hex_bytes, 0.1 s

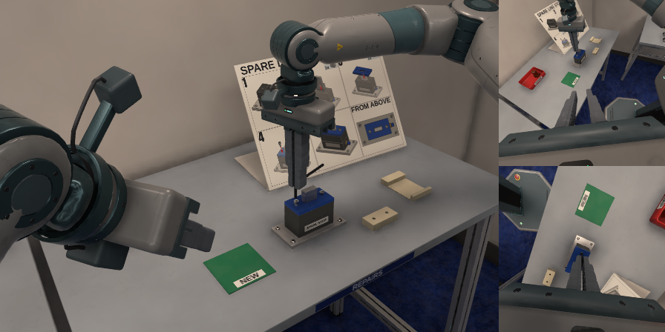R 67 463 753, 0 100 1, -74 0 67, 4. L -81 307 396, 29 71 64, 91 0 -42, 24. Base. Camera 586, -3 49 87, 100 5 0

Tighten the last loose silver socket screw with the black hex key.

8008107FB7FC80254CFFF800800800800800800D03800800800
